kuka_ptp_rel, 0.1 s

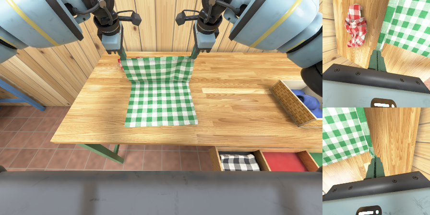R joints 125 26 -77 81 -105 92 -39, 648 -139 1000, 35 2 -94, 94 3 35, 2. L joints 129 30 -84 85 -101 89 -33, 640 160 1000, 36 1 -93, -93 -4 -36, 0. Torso joints 355. Base. Head 0 55. Camera 204 0 1245, 57 0 -82, 0 -100 0

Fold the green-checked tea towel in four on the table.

R: PTP_REL {A1 -0.49, A2 0.89, A3 0.07, A4 2.11, A5 0.39, A6 0.42, A7 1.17}
R: GRIP(5.2)
L: PTP_REL {A1 -0.37, A2 0.76, A3 -0.10, A4 2.23, A5 0.09, A6 0.38, A7 1.32}
L: GRIP(0.0)
